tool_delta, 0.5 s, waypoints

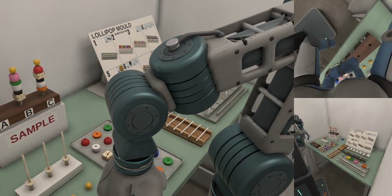R -8 441 279, 0 100 0, -68 0 73, 55, tips 0 -37 157, 129 0 133, 0 37 157, 23 0 99. Base. Camera 1434, 2 52 85, 100 -4 0

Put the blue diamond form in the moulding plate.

R498500499500500500501t500500500i500500500m500500500r500500500 B507500452
